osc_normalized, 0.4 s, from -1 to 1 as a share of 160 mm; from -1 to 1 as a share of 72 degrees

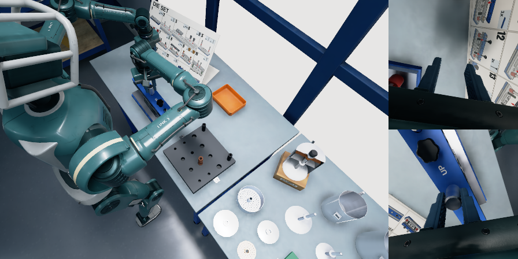R 367 53 1024, 0 1 -100, -93 37 0, 24. L 521 264 968, 0 0 -100, 99 -11 0, 40. Base. Camera 74 -530 1808, 33 34 -88, 73 -68 1

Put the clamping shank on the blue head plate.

[-0.002, -0.004, -0.049, 0.000, 0.000, 0.000, 0.99, 0.000, 0.000, 0.000, 0.000, 0.000, 0.000, 0.28, 0.000, 0.000, 0.000]
